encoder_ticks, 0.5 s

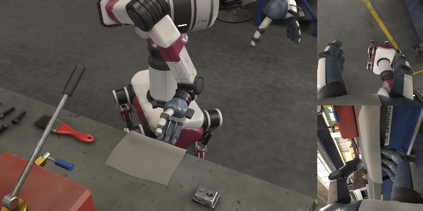R joints 136 -7 30 114 -115 -95 -14, 621 -205 6, 69 -68 -27, -19 19 -96, 48, tips 0 -34 145, 23 32 147, 0 32 147, -23 32 147. L joints 152 53 76 116 121 97 -28, 488 236 202, 0 0 -100, 0 -100 0, 126, tips 0 76 145, 23 -74 147, 0 -74 147, -23 -74 147. Torso joints 105. Camera 1348 -418 727, -76 22 -62, 29 96 -2
3596,1970,2392,3348,740,969,1893,48,0,-34,145,23,32,147,0,32,147,-23,32,147,3780,2651,2909,3365,3420,3153,1724,126,0,76,145,23,-74,147,0,-74,147,-23,-74,147,105

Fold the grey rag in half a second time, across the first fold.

3596,1970,2391,3348,740,968,1893,12,0,-12,145,23,18,148,0,14,146,-23,18,148,3780,2651,2909,3365,3420,3153,1724,126,0,76,145,23,-74,147,0,-74,147,-23,-74,147,105
